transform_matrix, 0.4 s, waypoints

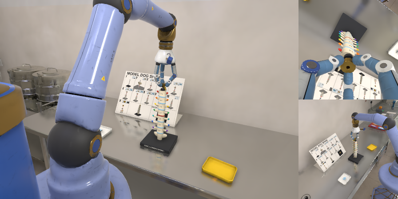R 522 -181 311, 0 0 -100, 30 95 0, 22, tips 0 -17 147, 15 8 146, -20 11 147. Base. Camera -270 -190 525, 93 8 -35, 10 -99 4
matrix: -0.954 0.300 -0.002 0.522 0.300 0.954 0.001 -0.181 0.002 0.000 -1.000 0.311; gripper: 0.022; thumb: 0.000 -0.017 0.147; index: 0.015 0.008 0.146; middle: -0.020 0.011 0.147
base: 0.000 0.000 0.000

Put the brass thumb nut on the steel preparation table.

matrix: -0.911 -0.413 0.000 0.524 -0.413 0.911 0.005 -0.183 -0.002 0.005 -1.000 0.311; gripper: 0.007; thumb: 0.000 -0.006 0.142; index: 0.001 0.002 0.139; middle: -0.008 0.000 0.140
